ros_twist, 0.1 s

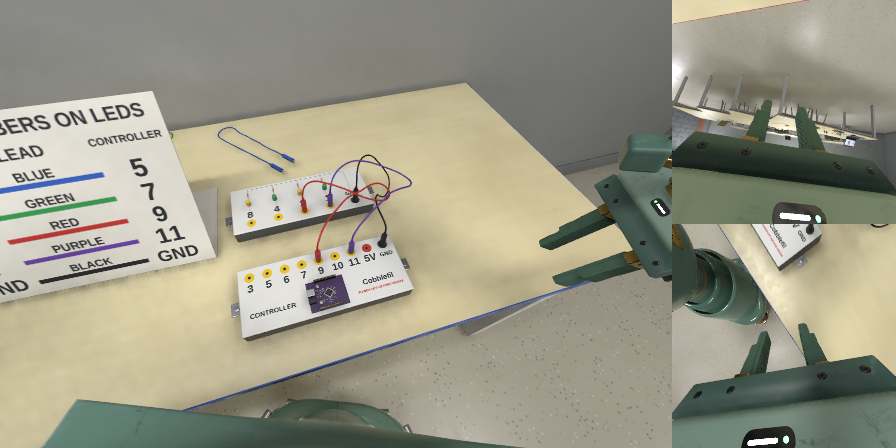R 367 -261 183, 0 35 -94, 100 0 0, 40. L 59 720 349, -70 3 -71, -4 -100 0, 34. Base. Head 5 56. Camera 193 7 485, 56 5 -83, 9 -100 0

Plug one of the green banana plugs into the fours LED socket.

right_twist: {linear: {x: 0.000, y: 0.000, z: 0.000}, angular: {x: 0.00, y: 0.00, z: 0.00}}
right_gripper: {position: 0.040}
left_twist: {linear: {x: 0.000, y: 0.000, z: 0.000}, angular: {x: 0.00, y: 0.00, z: 0.00}}
left_gripper: {position: 0.034}
cmd_vel: {linear: {x: 0.006, y: 0.135}, angular: {z: -0.61}}
head: {pan: 0.00, tilt: 0.00}
